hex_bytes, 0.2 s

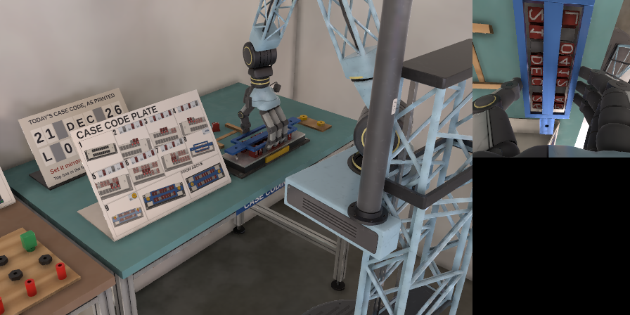R 79 752 1536, 3 100 1, 74 -2 -68, 99, tips 0 -66 176, 30 56 178, 0 56 178, -30 56 178. Base. Camera 830, 0 48 88, 100 0 0

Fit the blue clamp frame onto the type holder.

8047FD83780080080073D800800800800800800800800800800800800800800800
